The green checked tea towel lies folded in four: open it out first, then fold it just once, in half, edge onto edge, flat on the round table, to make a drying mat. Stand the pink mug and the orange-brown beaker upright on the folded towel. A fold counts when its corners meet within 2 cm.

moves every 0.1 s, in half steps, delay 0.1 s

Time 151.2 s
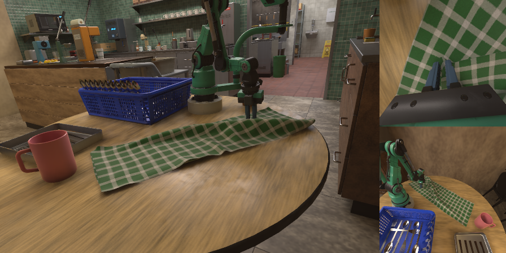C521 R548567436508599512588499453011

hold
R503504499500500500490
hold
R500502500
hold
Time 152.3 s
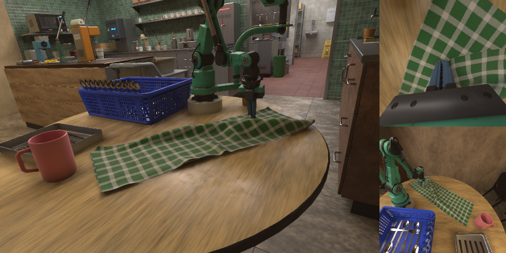C521 R548562436507599511588499453002

hold
hold
hold
R507484509492506505500
R514468515484514511500
R519464523484522511500
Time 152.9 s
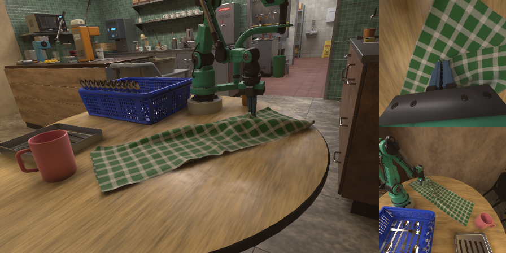C521 R549559436506599509588499452002

R523468528488528509500
R528476535494532506500
R533484538499534502500
R534496541501538498500
R534508541501538498500
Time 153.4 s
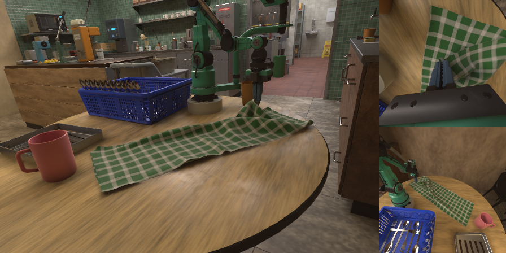C521 R555552444499600500573500432002

R534518541500538500500
R535526539500538500500
R533536538500536500500
R529542536501532498500
R523542528501524498500
